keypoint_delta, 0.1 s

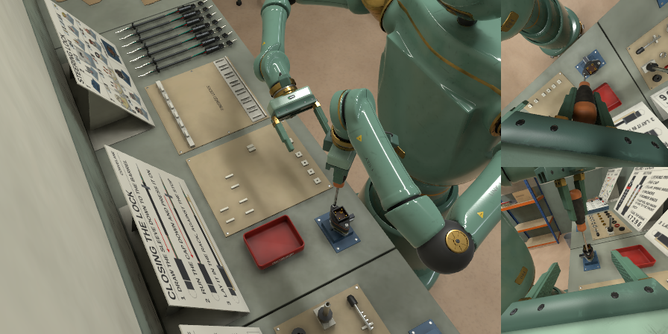R 99 927 720, 41 36 -84, -90 -1 -45, 95. L 159 889 592, 0 100 0, -43 0 -90, 29. Base. Camera 1919, -4 82 57, 100 5 0

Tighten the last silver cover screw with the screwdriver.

R500500500 L500492500512501528490501475 B500500500
